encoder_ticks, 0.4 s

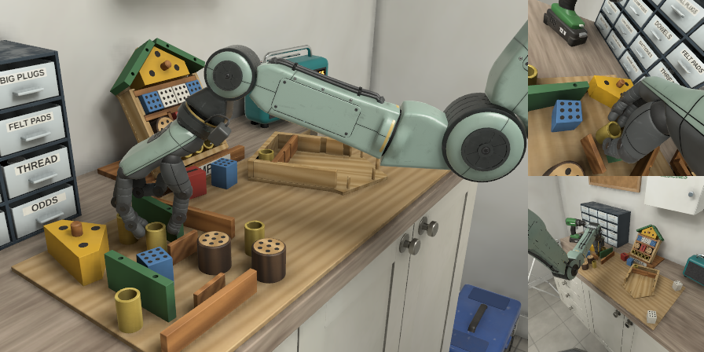R joints -29 22 87 6 -72 -10, 617 347 62, 0 0 -100, 77 63 0, 31, tips 20 30 148, 31 80 150, 8 80 150, -14 48 79. Torso joints 780. Base. Camera 4 805 469, 60 -69 -40, -76 -65 0
1715,2294,3034,2119,1230,1935,31,20,30,148,31,80,150,8,80,150,-14,48,79,780,0,0,2048

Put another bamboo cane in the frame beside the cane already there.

1715,2296,3038,2119,1224,1936,11,20,33,148,31,74,150,8,74,150,-14,49,79,780,0,0,2048
